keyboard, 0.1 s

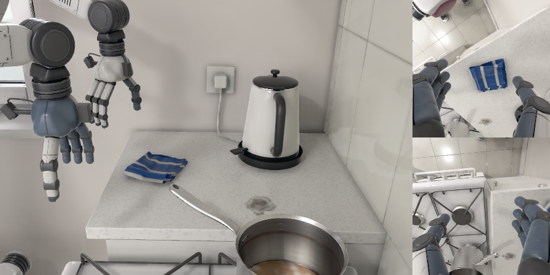R -253 354 624, 0 100 0, 3 0 100, 110, tips 0 -65 145, 23 63 146, 0 63 147, -23 63 147. L -221 352 928, 0 100 0, 59 0 80, 110, tips 0 65 145, 23 -63 147, 0 -62 147, -23 -63 147. Camera 1416, 0 41 91, 100 0 0

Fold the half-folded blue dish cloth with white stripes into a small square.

esc
